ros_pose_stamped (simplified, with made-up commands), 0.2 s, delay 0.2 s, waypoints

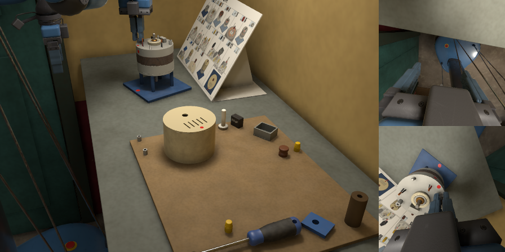R 415 235 1029, 0 0 -100, -92 38 0, 9. L 161 211 977, 0 0 -100, 0 -100 0, 94. Base. Camera 246 -959 1406, 23 83 -51, 96 -28 -1
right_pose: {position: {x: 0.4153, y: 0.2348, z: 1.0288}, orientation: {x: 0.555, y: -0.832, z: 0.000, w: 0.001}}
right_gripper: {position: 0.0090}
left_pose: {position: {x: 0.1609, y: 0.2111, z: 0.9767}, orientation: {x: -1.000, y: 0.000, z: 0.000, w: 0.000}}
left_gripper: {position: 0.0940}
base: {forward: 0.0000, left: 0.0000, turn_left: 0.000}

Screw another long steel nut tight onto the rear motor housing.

right_pose: {position: {x: 0.4161, y: 0.2367, z: 1.0288}, orientation: {x: 0.556, y: -0.832, z: 0.000, w: 0.001}}
right_gripper: {position: 0.0160}
left_pose: {position: {x: 0.1609, y: 0.2113, z: 0.9759}, orientation: {x: -1.000, y: 0.000, z: 0.000, w: 0.000}}
base: {forward: 0.0001, left: 0.0003, turn_left: 0.000}
